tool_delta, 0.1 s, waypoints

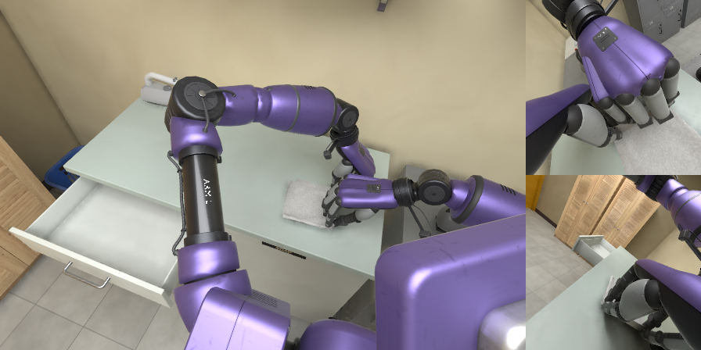R 302 871 526, -25 97 6, -94 -26 24, 0, tips 26 71 219, 38 93 221, 7 88 220, -22 88 213, -49 91 191. L 342 872 666, -22 97 5, -94 -23 24, 0, tips 26 -70 219, 37 -93 221, 7 -89 220, -22 -88 213, -48 -92 191. Camera 1807, 4 77 64, 100 -6 0

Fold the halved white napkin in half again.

R500496499500500500501t501499496i498506498m500515500r499519501l499518501 L500496498t500501497i499494498m500486501r500483501l499487501
